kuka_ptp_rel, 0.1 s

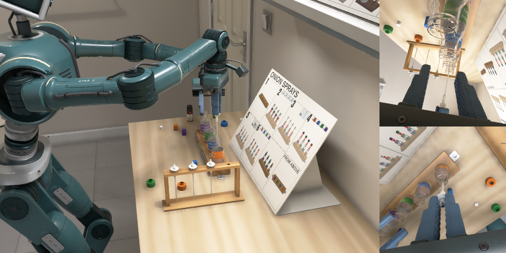R joints 96 28 -85 71 -88 99 -107, 561 -171 1059, 0 -1 -100, -50 -87 1, 9. L joints 80 15 -84 52 -47 69 -78, 563 -41 997, -18 -79 -58, 97 -22 0, 34. Torso joints 414. Base. Camera 301 -1313 1575, 14 89 -44, 98 -17 -4

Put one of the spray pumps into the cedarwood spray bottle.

R: PTP_REL {A1 -1.51, A2 -0.05, A3 -0.53, A4 0.11, A5 -0.88, A6 -1.60, A7 0.06}
R: GRIP(0.4)
